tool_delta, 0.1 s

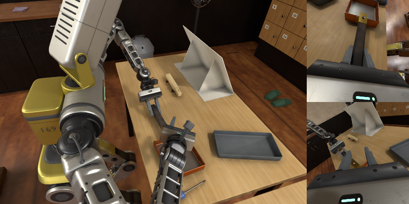R 106 561 512, 22 24 94, 96 13 -26, 40. L 16 698 698, 31 57 -76, -93 0 -37, 29. Base. Camera 732, 0 67 74, 100 -1 0

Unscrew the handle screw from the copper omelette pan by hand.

R497484514507487504500 L500500500500500500471 B500500500
